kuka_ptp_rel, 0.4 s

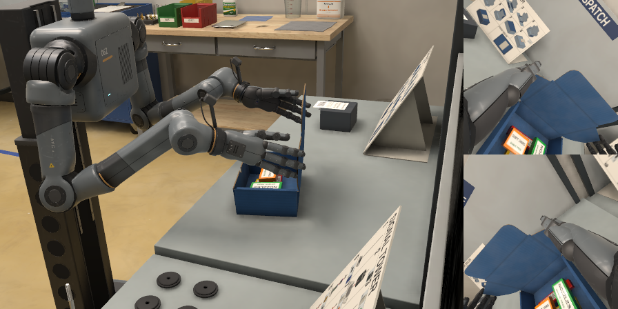R joints -4 15 -9 128 26 -52 84, 572 -141 1003, 42 87 -24, 85 -48 -24, 29, tips 58 103 74, 33 143 96, 6 154 100, -22 144 96. L joints -3 12 -25 127 -1 -49 104, 565 69 1001, 50 -83 -25, -80 -55 24, 28, tips 58 -103 74, 33 -143 96, 6 -153 101, -22 -144 97. Torso joints 654. Base. Camera 744 -1263 1477, -22 89 -41, 98 21 -5

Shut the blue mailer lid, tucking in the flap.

R: PTP_REL {A1 -4.45, A2 -0.93, A3 -3.14, A4 4.97, A5 -2.89, A6 -0.48, A7 0.21}
R: GRIP(28.4)
L: PTP_REL {A1 -2.36, A2 2.13, A3 -5.22, A4 3.37, A5 -4.76, A6 -0.16, A7 4.76}
L: GRIP(28.0)
